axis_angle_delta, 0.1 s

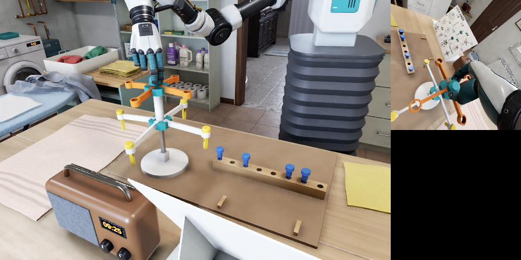R 526 -530 298, -1 -1 -100, 90 44 -1, 29, tips 15 23 125, 23 67 126, 7 69 125, -10 43 56, -22 42 51. Base. Camera 1229 -238 553, -84 -23 -49, -24 97 -4

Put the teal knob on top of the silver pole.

position: 0.0 0.0 0.0; rotation: 0.00 0.00 -1.00 22.5; gripper: 1.4; thumb: 0.3 1.8 -0.4; index: -0.1 -1.0 -0.3; middle: 0.0 -0.8 -0.3; ring: 0.0 -0.1 0.0; little: 0.0 0.0 0.0
base: 0.0 0.0 0.0
